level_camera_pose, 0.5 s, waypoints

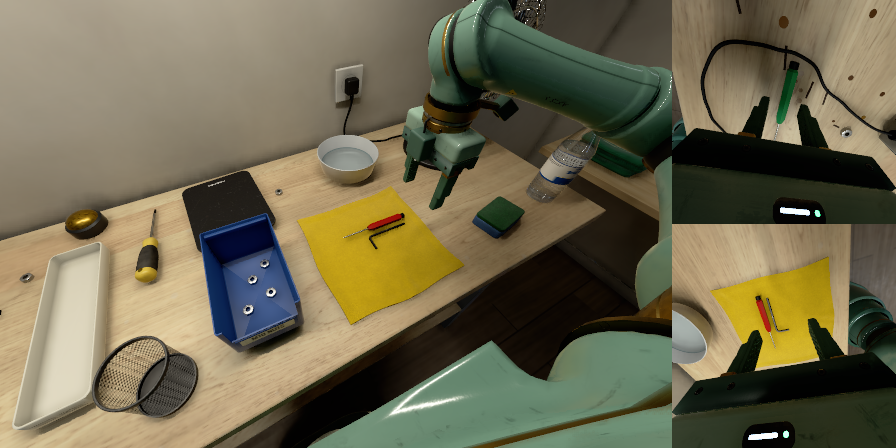R 150 302 335, 0 100 0, 42 0 -91, 65. L -648 422 -79, 0 100 0, -51 0 86, 40. Base. Head -25 50. Camera 453, 0 77 64, 100 0 0
R537575334500600500542500409065 L338605230500600500449500586040 B500500500 E500500

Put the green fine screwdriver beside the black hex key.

L338610231500600500450500586040
